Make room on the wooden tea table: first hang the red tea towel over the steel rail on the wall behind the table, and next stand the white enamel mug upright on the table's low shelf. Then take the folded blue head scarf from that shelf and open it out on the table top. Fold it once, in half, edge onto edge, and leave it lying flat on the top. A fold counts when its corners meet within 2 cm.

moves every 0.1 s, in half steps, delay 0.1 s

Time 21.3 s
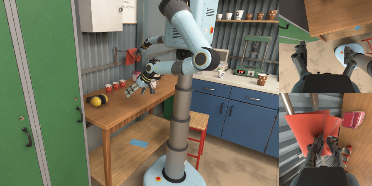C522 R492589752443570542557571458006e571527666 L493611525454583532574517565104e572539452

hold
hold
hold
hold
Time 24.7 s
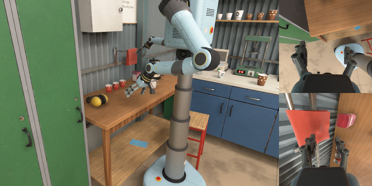C522 R502587745445573541564568465060e585542660 L493611525454583532574517565104e572539452

R536486469510474486500
R527490476510470486507
R522490481510468486500
R520490483512468488509
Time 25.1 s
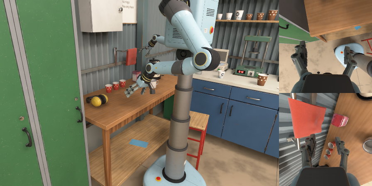C522 R510583738445575537575564483062e597547659 L493611525454583532574517565104e572539452

R518492483512468488500
R518492483512468486505
R518492483512468486500
R520492483512468486505
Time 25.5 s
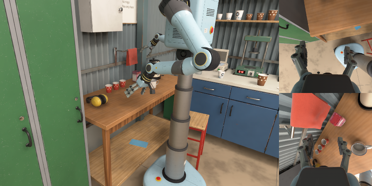C522 R515581734444577531582556508076e602547660 L493611525454583532574517565104e572539452

R520492483512468488500
R518492483512468488506
R518492483510468486500
R518492483510468486505
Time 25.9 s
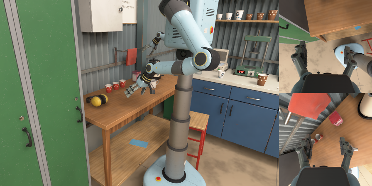C522 R519579730445580525582547534086e607547661 L493611525454583532574517565104e572539452

R518492485512468488500
R520492485512468488505
R520492483512468486500
R520492483512468486505
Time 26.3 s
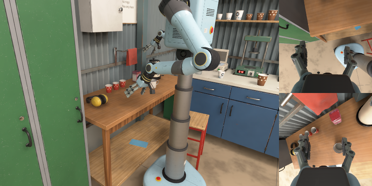C522 R523578727447583519575535557095e610546662 L493611525454583532574517565104e572539452

R518494483510468488500
R520496483510468488504
R520496483510468488500
R522496481508468489500
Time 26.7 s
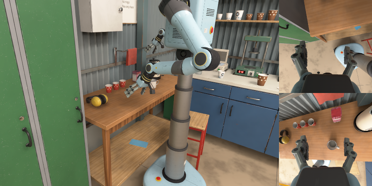C522 R527576723451586514561522576103e613545663 L493611525454583532574517565104e572539452

R521498479507466491500
R522500481507466491500
R522502481507466491500
R522500481507466491500
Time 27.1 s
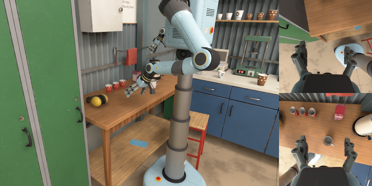C522 R532576719455589507540513591103e616544664 L493611525454583532574517565104e572539452

R522500481507466491500
R522500481509466491500
R522500481509466491500
R522500481507468491500
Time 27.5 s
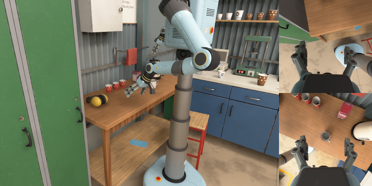C522 R537576715460592502516505599103e619543664 L493611525454583532574517565104e572539452

R518502483505474493500
R514500488503478493500
R509500493503486495500
R504498497502494498500
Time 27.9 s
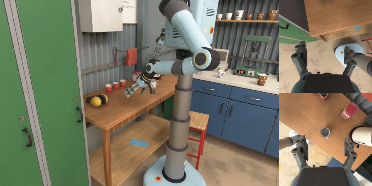C522 R541576711465594498495501600103e621543664 L493611525454583532574517565104e572539452

hold
hold
hold
R500502500 L502502500
R500510500e502510500 L502508500e499508496
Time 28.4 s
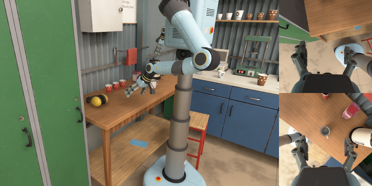C522 R541576711466594497492500600103e621542664 L493611525454583532574517565104e572539452

R502520500e502522502 L500518498e497520496
R500528498e502530502 L500528500e497530496
R500536498e500536500 L500536500e500536500
R500544500e500542498 L500546500e500542502
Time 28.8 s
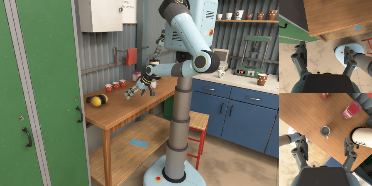C522 R541580711466594497492500600103e621547664 L493615525454583532574517565104e572543452

R500552500e499546496 L500554500e501546504
R500548500e500544498 L500548500e500544502
R500544500e502542500 L500542500e500540500
R500538500e502540502 L500538500e500538498
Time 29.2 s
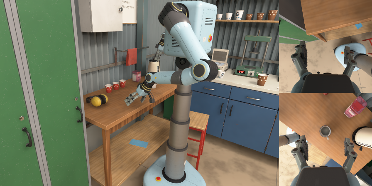C522 R541591711466594497492500600103e621556664 L493625525454583532574517565104e573553453

R500538500e500540500 L500538500e500540498
R500540500e500540500 L500540500e500540498
R500540500e500540500 L500540500e500540498
R500540500e502540500 L500540500e500540498
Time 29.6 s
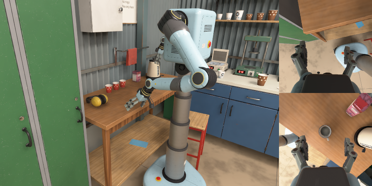C522 R541600711466594497492500600103e621565664 L493634525454583532574517565104e572562453

R500538500e502540502 L500540500e500538498
R500540500e502540500 L500542500e500540498
R500542500e502542500 L500542500e500540500
R500540500e502540502 L502538500e500538498
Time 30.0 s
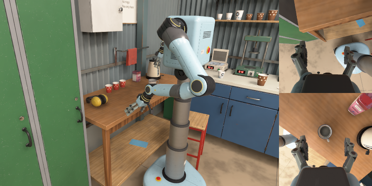C522 R541609711466594497492500600103e621574664 L493643525454583532574517565104e572571453

R500538498e502540502 L502538500e500538498
R500538498e502540502 L500540498e498540498
R500542500e502542500 L500542500e498540498
R500544500e502542502 L500542500e498540500
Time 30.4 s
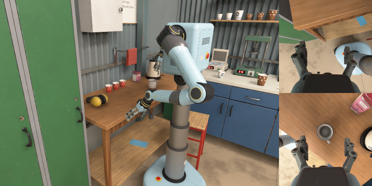C522 R541618711466594497492500600103e622583664 L493652525454583532574517565104e572579452

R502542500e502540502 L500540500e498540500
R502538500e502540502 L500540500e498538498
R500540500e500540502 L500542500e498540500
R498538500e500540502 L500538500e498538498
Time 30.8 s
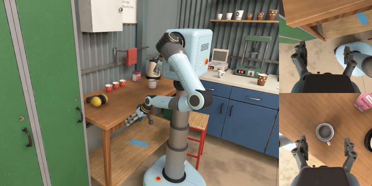C522 R542627711466594497492500600103e622592664 L493661525454583532574517565104e572588452

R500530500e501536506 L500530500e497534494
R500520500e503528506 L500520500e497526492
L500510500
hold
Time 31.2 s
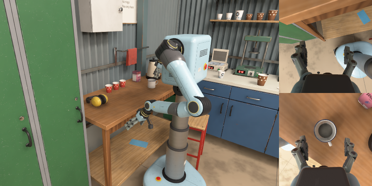C522 R541634711466594497492500600103e622600665 L493668525454583532574517565104e572596452

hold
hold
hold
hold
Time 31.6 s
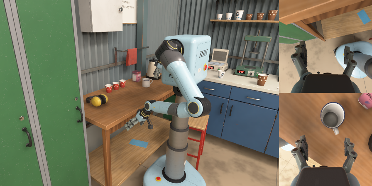C522 R541634711466594497492500600103e622600665 L493668525454583532574517565104e572596452

hold
R490502503
R479504509
R465506513
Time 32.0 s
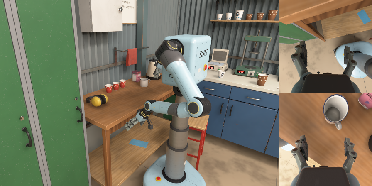C522 R541634711466594497492500600103e621601665 L493668525454583532574517565104e572596452

R456508516
R452508517
R452506519
R454506519
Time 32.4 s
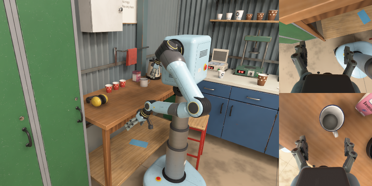C522 R532636714466594497492501600103e608603664 L493669525454583532574517565104e572596452

R456508516
R460508514
R465508513
R477518507
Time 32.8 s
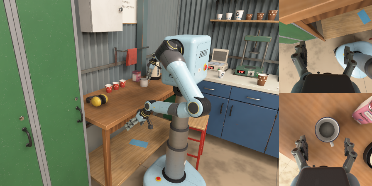C522 R522638718466594496492501600103e596602664 L493669525454583532574517565104e572596452

R484530502
R486540500
R484542498
R486538498
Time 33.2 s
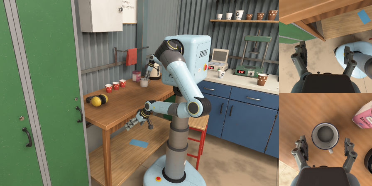C522 R517644719466594497492501600103e590602663 L493669525454583532574517565104e572596452

R492528499
R496514501
hold
hold
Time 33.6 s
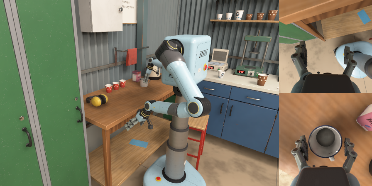C522 R515650719466594497492501600103e588602661 L493669525454583532574517565104e572596452

hold
R502500500500500500496
hold
R500498498500500502460
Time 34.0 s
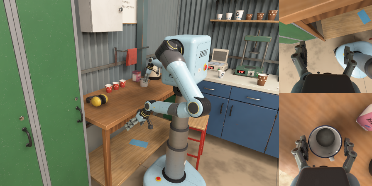C522 R515650719466594497492500600100e588602661 L493669525454583532574517565104e572596452

R500498498500500502460
R500500500500500500460
R500500500500500498490
R500500500500500500490
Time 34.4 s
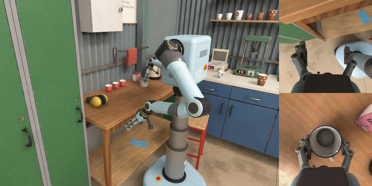C522 R515650718466594497492500600084e588602661 L493669525454583532574517565104e572596452

R500500500502500500490
hold
R500500500500500500500
hold
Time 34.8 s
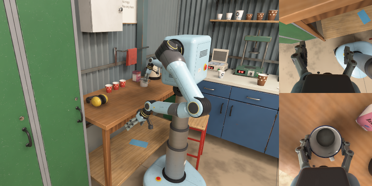C522 R515650718466594497492500600083e588602661 L493669525454583532574517565104e572596452

hold
R502492500
R504482497
R507470491500502500500
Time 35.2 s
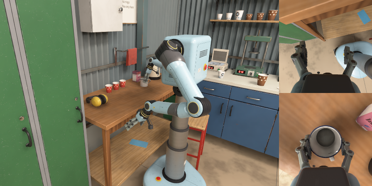C522 R515649718466594497492500600083e588602661 L493669525454583532574517565104e572596452

R512460482
R522460469500506500500
R531468451498512500500
R543482431498518500500
